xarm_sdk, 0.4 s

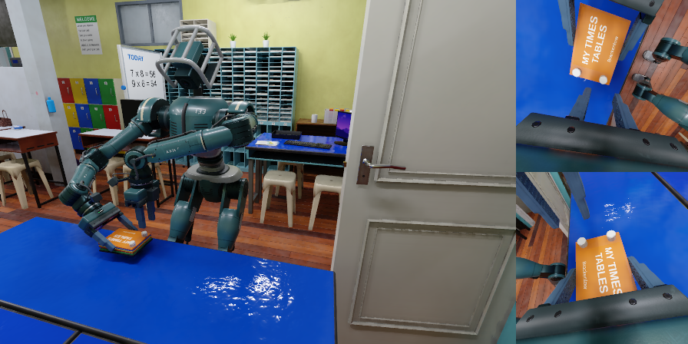R 512 -27 57, -4 77 -64, 100 5 -1, 90. L 478 49 117, 0 0 -100, -100 -10 0, 40. Base. Camera 1062 596 540, -90 -28 -33, -30 95 1
right.set_servo_cartesian([511.7, -26.6, 56.9, -179.3, -50.3, 92.2])
right.set_gripper_position(692)
left.set_servo_cartesian([478.2, 49.0, 116.8, -179.8, -0.2, -84.4])
left.set_gripper_position(305)
base.move(0.0, 0.0, 0.0)

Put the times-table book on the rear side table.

right.set_servo_cartesian([511.2, -15.1, 38.0, -179.5, -50.4, 92.3])
right.set_gripper_position(616)
left.set_servo_cartesian([478.8, 46.0, 88.8, -179.8, -0.1, -87.5])
left.set_gripper_position(261)
base.move(-0.1, 0.0, 0.0)
